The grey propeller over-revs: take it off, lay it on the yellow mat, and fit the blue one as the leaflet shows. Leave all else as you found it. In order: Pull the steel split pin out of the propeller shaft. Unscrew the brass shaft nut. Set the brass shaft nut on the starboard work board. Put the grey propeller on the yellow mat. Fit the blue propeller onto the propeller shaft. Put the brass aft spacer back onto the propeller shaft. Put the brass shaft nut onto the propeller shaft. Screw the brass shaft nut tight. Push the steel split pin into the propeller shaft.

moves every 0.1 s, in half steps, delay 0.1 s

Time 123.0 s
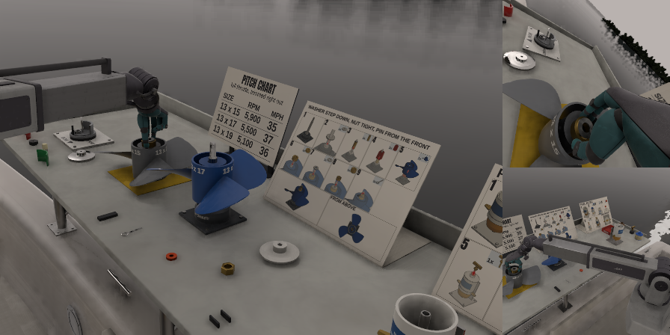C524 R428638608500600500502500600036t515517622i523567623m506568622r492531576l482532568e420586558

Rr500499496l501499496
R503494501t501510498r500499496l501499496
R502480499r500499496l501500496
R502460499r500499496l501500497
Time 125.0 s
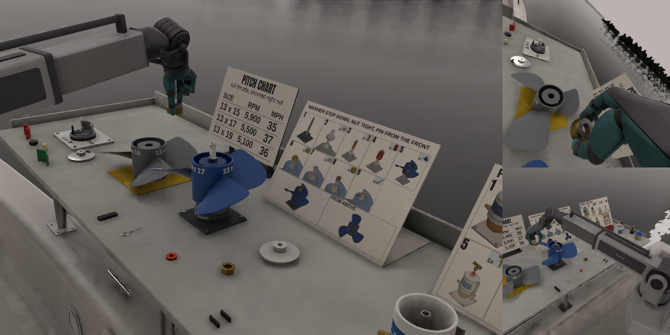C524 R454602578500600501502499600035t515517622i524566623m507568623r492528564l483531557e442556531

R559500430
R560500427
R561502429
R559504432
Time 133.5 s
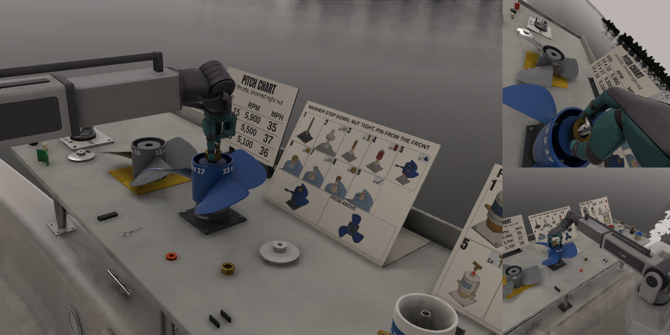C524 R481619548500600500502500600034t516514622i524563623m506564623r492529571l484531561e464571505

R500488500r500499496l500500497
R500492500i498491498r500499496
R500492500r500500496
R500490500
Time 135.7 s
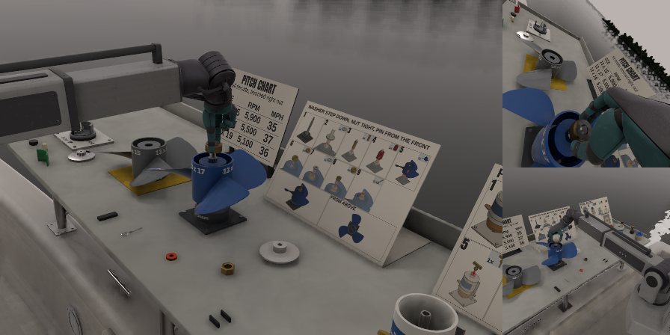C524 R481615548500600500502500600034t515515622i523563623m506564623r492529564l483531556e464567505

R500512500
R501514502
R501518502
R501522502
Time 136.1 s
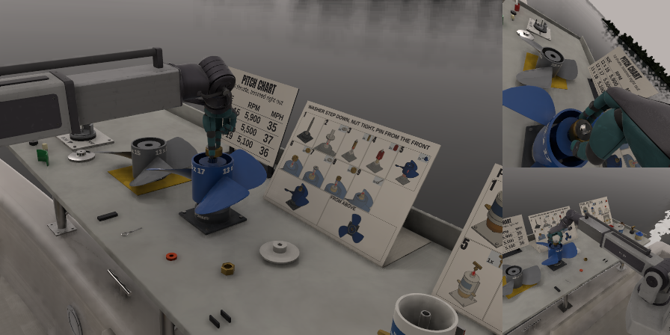C524 R481618548500600500502500600034t515515622i523563623m506564623r492529564l483531556e464569505

R500522500
R500518500
R502512499
hold
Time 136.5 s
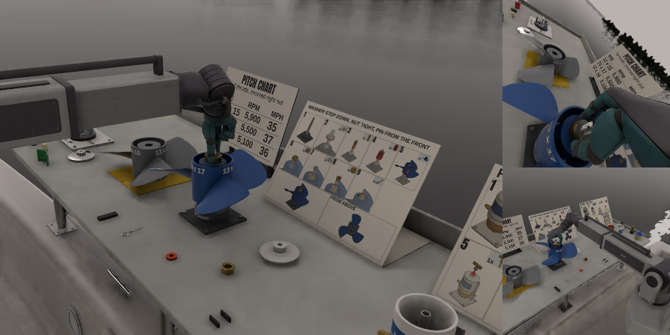C524 R481622548500600500502500600034t515514622i523563623m506564623r492529564l483531556e464573505

hold
R501500502
hold
R502500499
hold
R501500502
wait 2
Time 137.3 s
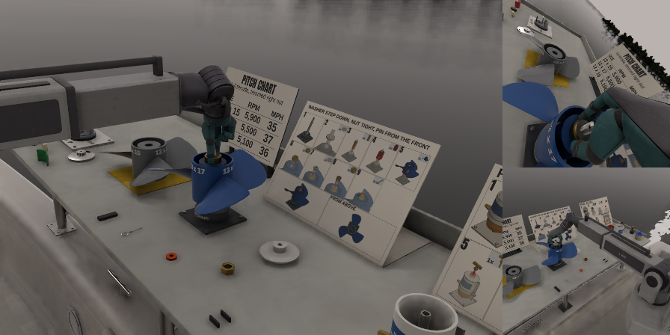C524 R481623548500600500502500600034t515514622i523563623m506564623r492529564l483531556e464573505

hold
Rt500513498i499494499m500494498r500500499
Rt500504500i500498500m500498500
Rt500499500i500501500m500501500r499500500
Rr499500500
Ri500501500m500501500r500500499
Rt500499500i500501500m500501500r500500499
Rt500497500i500504500m500504500
Rt500494499i500510499m500509499r500500503l500499504
Rt500494499i500516499m500515499r500499506l500500508
Rt500498500i500513500r500502509l500500506
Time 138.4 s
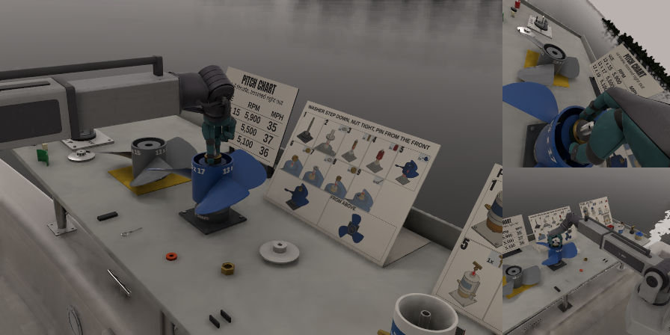C524 R481623548500600500502500600045t515509622i524568623m506570623r492529565l483531557e464573505

Rt500502500i500508500r500502507l500501508
Rt500504500r500502505l500501505
Rt500504500r500501504l500501506
Rm501500500l500501502
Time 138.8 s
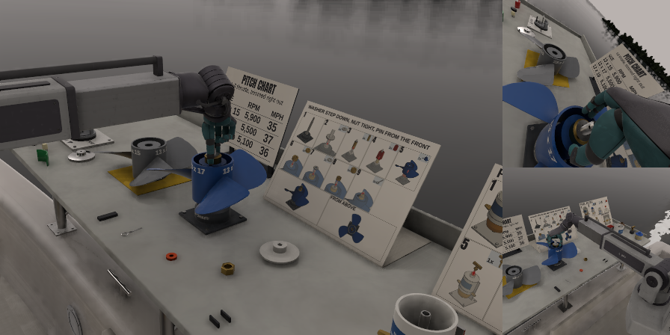C524 R481623548500600500502500600057t516509622i523580623m506582622r492530575l482531566e464573505

Rt500503500l500501502
Ri500502500l500501502
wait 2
R504466499t499502500l500500501
R505430496i501502500
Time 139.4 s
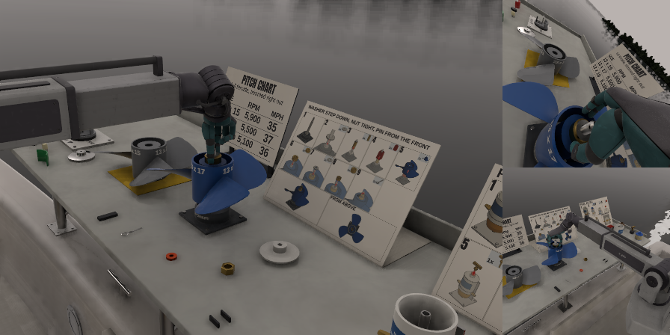C524 R481623548500600500502500600054t515512622i523581623m507582622r492531578l482533570e464573505

R508414485500504500500i501500500
R509420470500508500500i500499500
R514452441498514501500t500499500
R520488413498520501500
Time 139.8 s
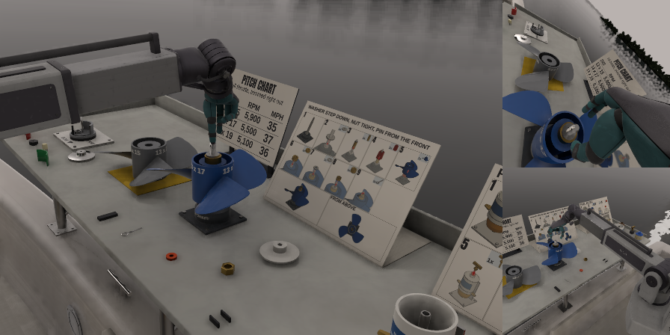C524 R482606544500600500505499600053t515514622i524582623m507582622r492531578l482532570e464559502

R523504399500524500500
R525506397500524500500
R525508399500524500500
R525510399498524501500
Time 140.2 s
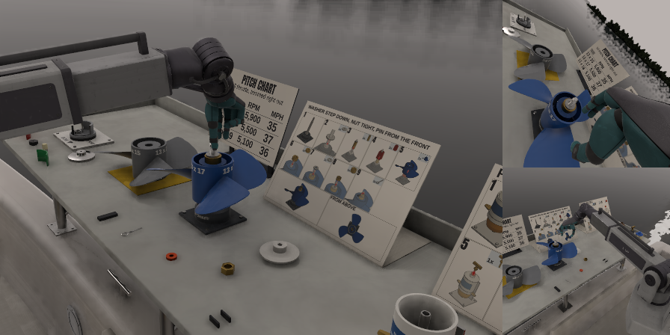C524 R487605524500600500521499598053t515513622i524581623m507582622r492531578l482532570e463558484

R524510401498526501500
R519512405498526501500
R518528408498528501500
R516548417497526499500
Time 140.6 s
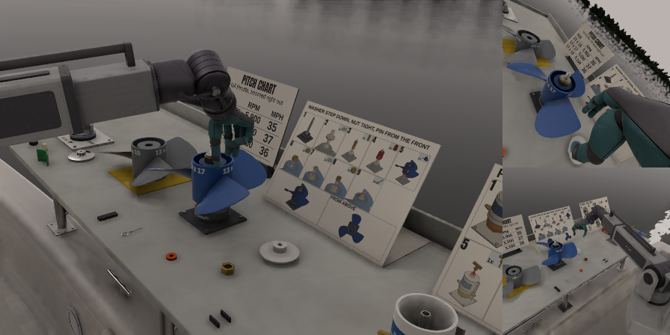C524 R491607502500600501540500592053t515513622i524581623m507582622r492531578l482532570e461560466

R514574434497516499500
R509592457
R505598477
R503598491
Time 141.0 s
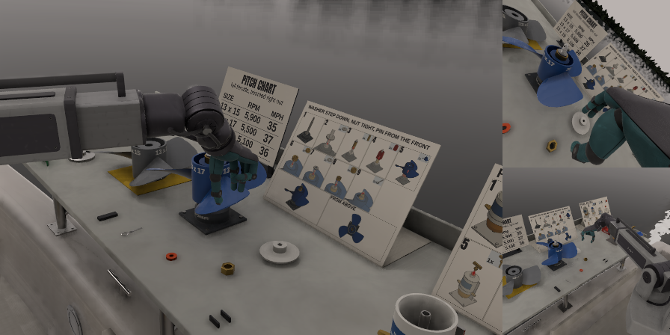C524 R494622487500600500551500586053t515513622i524581623m507582622r492531578l482532570e460572454

R502606499
R501606502
R499592503
R500570500500502500500
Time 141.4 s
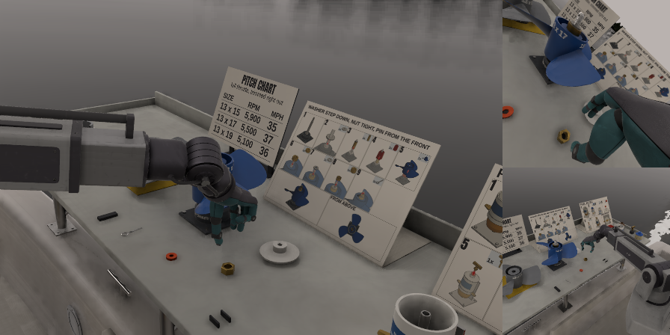C524 R495644486500600500550500586053t515513622i524581623m507582622r492531578l482532570e460591453

R500538500
hold
R499500503
hold
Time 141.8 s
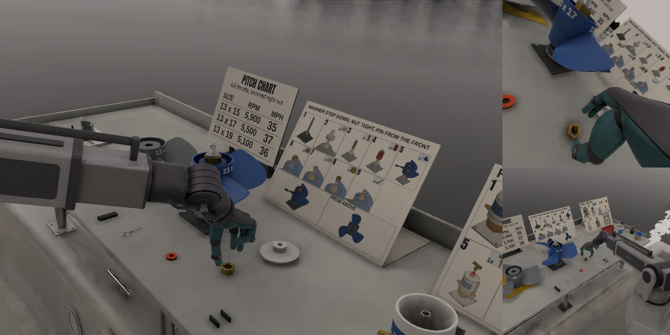C524 R495654486500600500551500586053t515513622i524581623m507582622r492531578l482532570e460599453

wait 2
Ri500501500m500499500
Rt500495501i498507500m499489498
Rt500487501i495515498m498475489
Rt500480500i494518496m499464476
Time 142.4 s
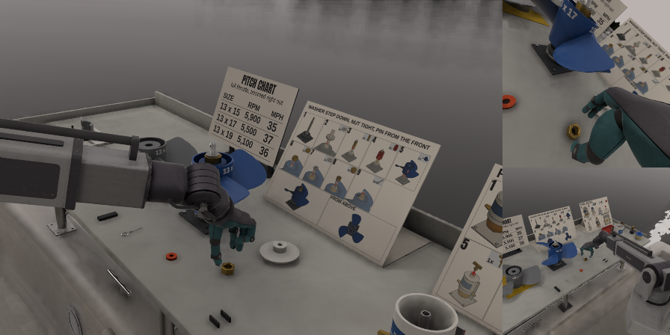C524 R494654486500600500551500586054t514512622i523584623m506579622r492531578l482532570e460599454

Rt501482499i494514496m501468470
Rm501480477
hold
Rm500497494
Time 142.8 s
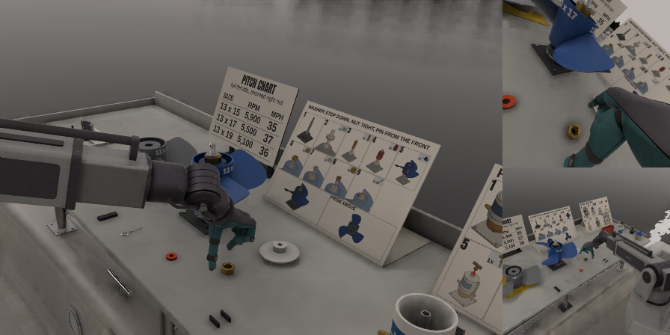C524 R494654486500600500551500586064t515492622i516602619m506539592r492531578l482532570e460599454

hold
R501502502t500503500i500497501
R503506501500504500500t500507500i500494502
R502508499500508500500t500510500i500491503
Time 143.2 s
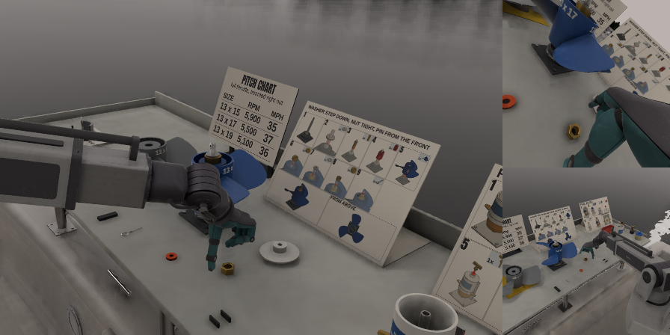C524 R494654486500600500551500586062t515492622i516601619m506536587r492531578l482532570e460599454

R500508500500508500500t499511500i499490503
R500508500500508500500t499511500i499490502
R499508503500508500500t500511500i500490502
R499508503500508500500t500510500i500489501
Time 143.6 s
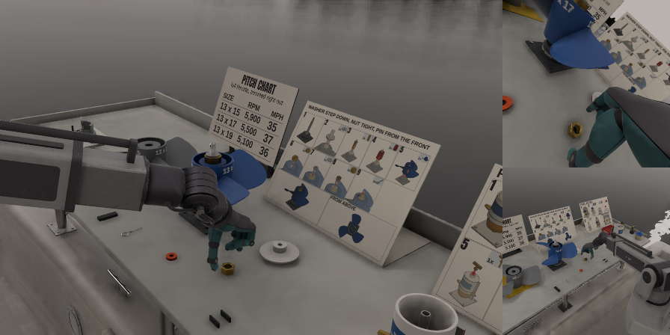C524 R494656486500600500557500582043t515505622i515589622m506536587r492531578l482532570e459600454

R499508503500508500500t500507500i500489501
R501508502500508500500t500506500i500494500
R501508502497508499500t500505500
R500508500497508499500t500505500i500501500
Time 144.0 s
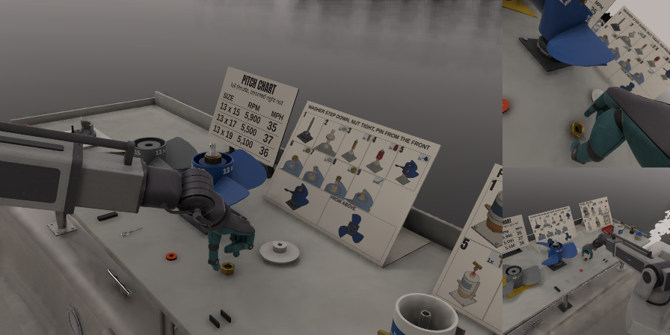C524 R494658486500600500562500579027t515515622i515578623m506536587r492531578l482532570e457601454

R500508500500508500500t500505500i499498500
R501510502500508500500t500501500i499496500
R499512503500506500500t500501500i500496500
R499514503500504500500t500501500
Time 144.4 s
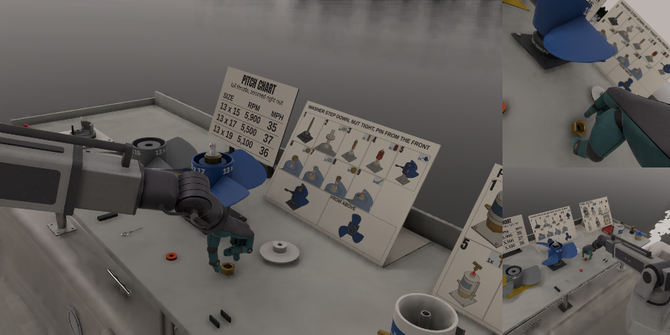C524 R494660486500600500566500575022t515519622i515576623m506536587r492531578l482532570e456603455

R501518502t500502500
R501516502i500501500
R501508502
hold
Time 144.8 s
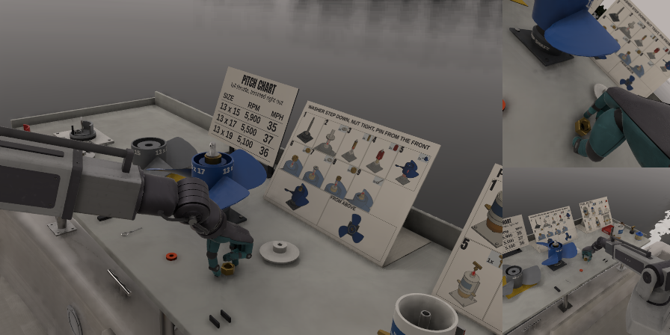C524 R494663486500600500567500574020t515520622i515575623m506536587r492531578l482532570e455606456

hold
Rt500502500i500492500
Rt500505500i500488499
Rt500505500
Rt500505500i500498500
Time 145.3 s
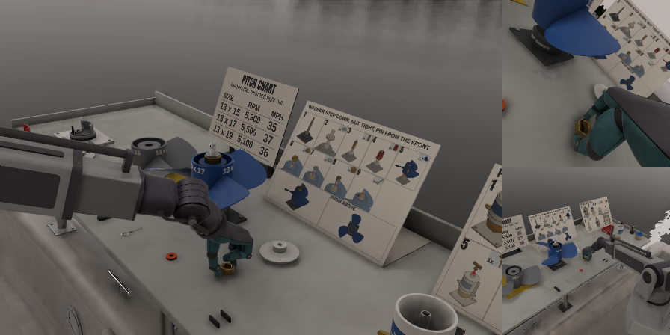C524 R494663486500600500567500574013t515524622i515566623m506536587r492531578l482532570e455606456

Rt500505499
Rt501506498i501493499l501500500
Rt501511497i502484497m501498496r500499496l501499497
Rt501516494i503478494l502499496
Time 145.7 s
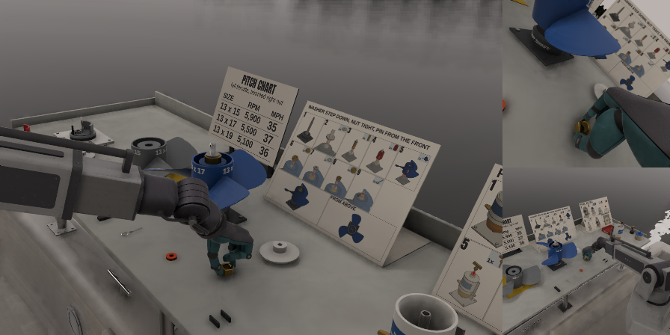C524 R494663486500600500567500574009t515527622i515565623m506536586r492531578l482532570e455606456

Rt502518494i503482495m500498496r500499496
Rt502521494i503482495m500498496r500499496l502499496
Rm500498496r500499496l501499496
Rm500499496r500499496l501499496
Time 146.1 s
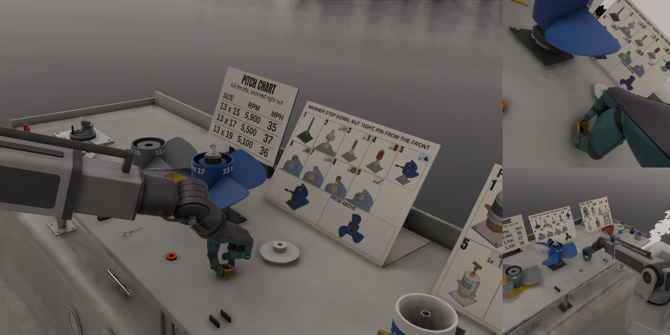C524 R494663486500600500567500574007t515527622i516563622m506533581r492530573l483531565e455606456

Ri503481494m500499496r500499496l501499496
R501498502m500499496r500499496l501500497
R501482502m500499496r500499496
R500460500m500499496r500499496l500501498
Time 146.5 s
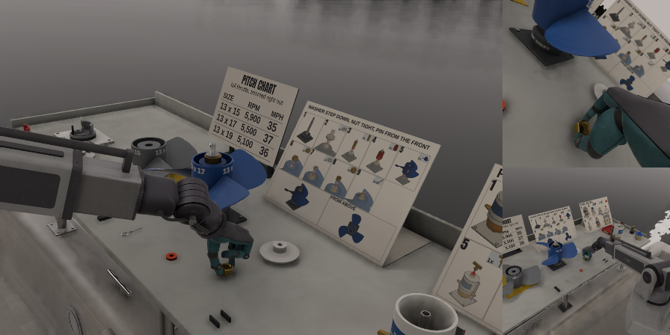C524 R494662486500600500567500574006t515527622i516563622m507532576r492528569l484530560e455606456

R500432500
R503412501m500500497r500500497l500501498
R503396501
R502390499
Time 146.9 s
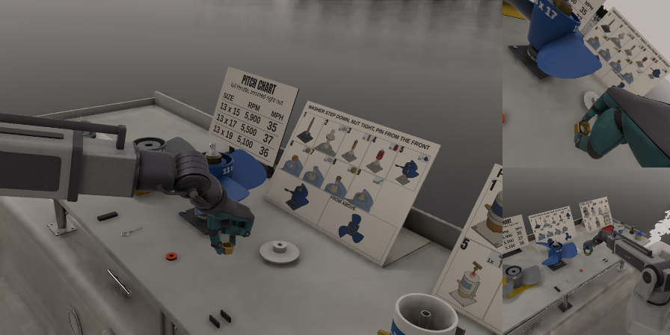C524 R494646486500600500567500574006t515527622i516563622m507532572r492528566l483531557e455594455

R502386499m500501498r499501498
R503388501
R500388513
R496392527
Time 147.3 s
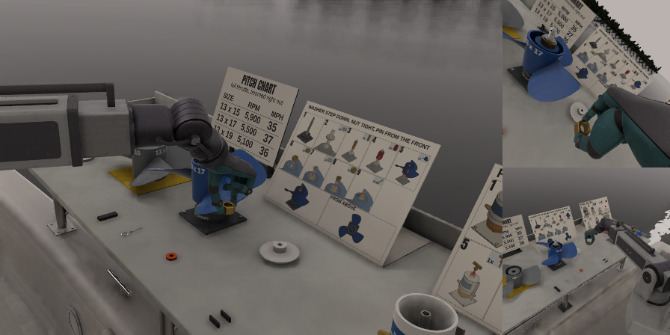C524 R494622486500600500567500574006t515527622i516563622m507533570r492529565l483531557e454575455

R489414550500490500500
R484442571500478500500
R481466595501472502500
R481484608501468502500
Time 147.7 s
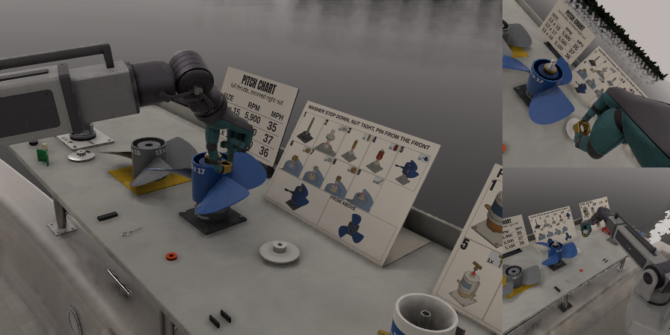C524 R491605497501600500559500581006t515527622i516563622m507533570r492529565l483531557e454559462

R480496610500468500500
R479500608500468500500
R480502610503468501500
R482502609503470501500
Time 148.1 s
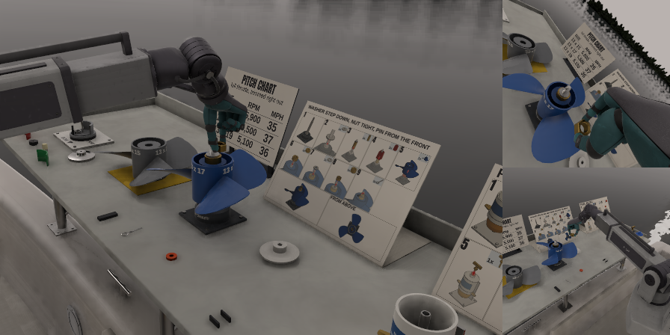C524 R487604520500600499539501592006t515527622i516563622m507533570r492529565l483531557e457557480

R477502609503470501500
R477502601500472500500
R483514575500480500500
R492526545503488501500
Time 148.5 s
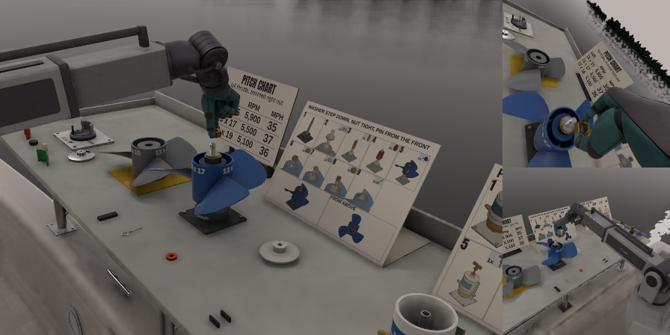C524 R482604543500600499518501598006t515527622i516563622m507533570r492529565l483531557e460557499

R496522520
hold
R500502500
hold
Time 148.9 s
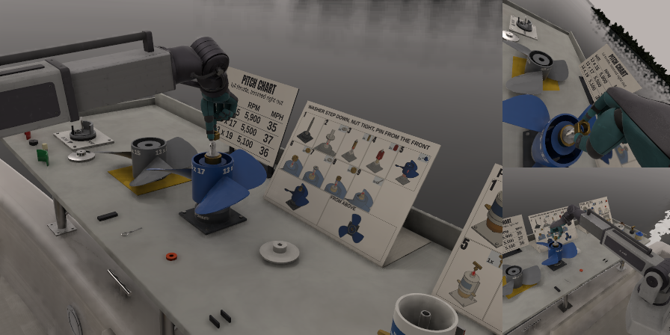C524 R481608547500600500515500599006t515527622i516563622m507533570r492529565l483531557e461560504

hold
R500508500
R498514501
R498516501
R501516502
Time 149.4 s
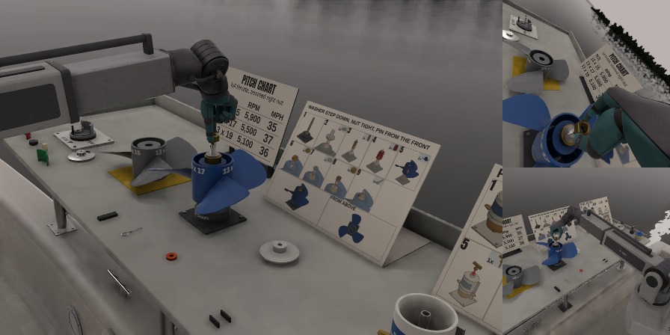C524 R481609546500600500515500599006t515527622i516563622m507533570r492529565l483531557e461562504

R503516501
R502514499
R502516499
R500516500t503520493i503481495r500500498
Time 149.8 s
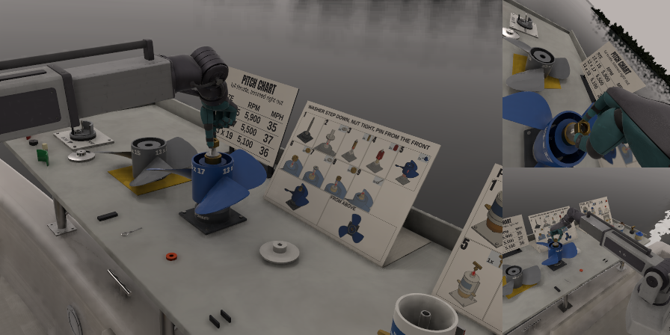C524 R481613546500600500515500599006t515527622i516563622m507533570r492529565l483531557e461564504

R500510500
hold
hold
R499500498499542498500t503523492i503478493
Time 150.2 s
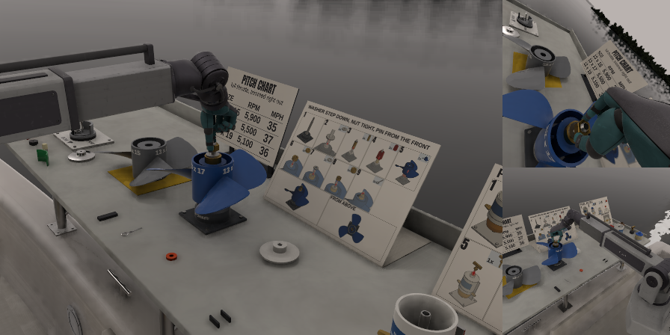C524 R481615546500600500515500599006t515527622i516563622m507533570r492528564l483531556e461566504

R499500498497584499500t504526490i504475491
R499500498500598500500i504474491
R502500499500600500500t504526490i505471490
R500500500499600498500
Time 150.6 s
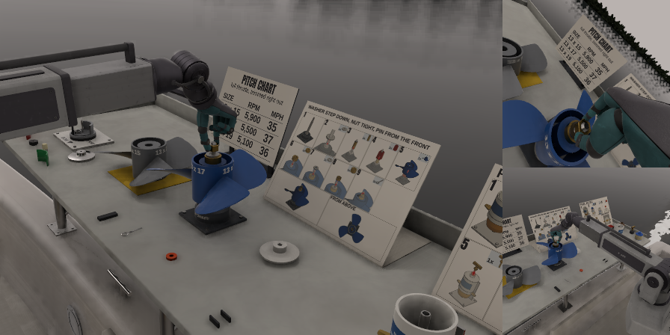C524 R481615546499600500559501580005t515528622i515564622m507533570r492528564l483531556e449566506

R498502501499602496500
R498502501499602498500
R498502501499602498500
R498502501497602499500
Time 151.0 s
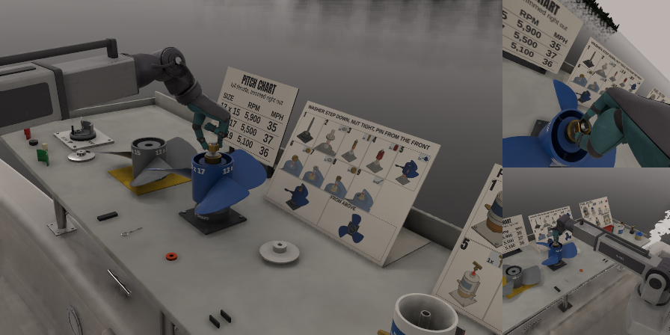C524 R481615546499600501598500519005t514529622i517564623m507533570r492528564l483531556e438566518

R498502501498600501500
R498502501498602501500t505525490
R498502501498600501500
R499502503498602501500
